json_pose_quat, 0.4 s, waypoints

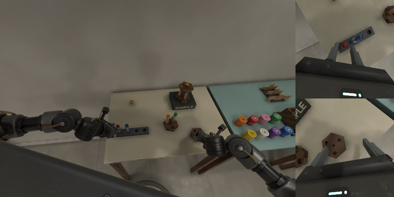R 479 -228 54, 54 -14 -83, -25 -97 0, 105. L 389 269 107, 51 -18 -84, -34 -94 0, 36. Base. Head 15 51. Camera 124 19 756, 61 16 -78, 25 -97 0
{"right": {"position": [0.479, -0.228, 0.054], "rotation": [0.037, 0.949, -0.122, 0.287], "gripper": 0.105}, "left": {"position": [0.389, 0.269, 0.107], "rotation": [0.049, 0.945, -0.164, 0.279], "gripper": 0.036}, "base": [0.000, 0.000, 0.000], "head": [0.256, 0.894]}

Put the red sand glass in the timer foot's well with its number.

{"left": {"position": [0.396, 0.266, 0.095], "rotation": [0.047, 0.944, -0.164, 0.283], "gripper": 0.015}}
